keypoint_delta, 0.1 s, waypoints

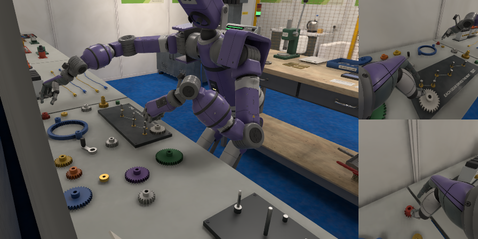R -614 465 1183, -15 82 -55, -97 -1 26, 23, tips 15 20 124, 15 73 126, 6 43 75, -10 40 66. L -97 446 967, -18 83 52, 95 0 32, 19, tips 15 -23 125, 15 -71 126, 7 -44 74, -10 -40 66. Camera 539, 0 42 91, 100 -1 0

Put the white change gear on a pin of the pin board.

R501499500495501501504501499t500500500i500500500m500500500r500500501 L512500499513500501503500503t500502500i500498500m500500500r500500500
